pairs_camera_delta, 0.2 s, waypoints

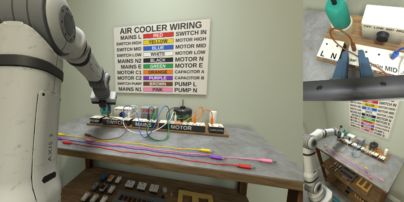R -236 39 796, -10 57 82, 100 5 8, 17. Camera 248, 0 -99 -14

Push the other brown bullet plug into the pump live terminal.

position x=+5 y=-27 z=-24 rotation rx=-9.2 ry=+10.0 rz=+11.5
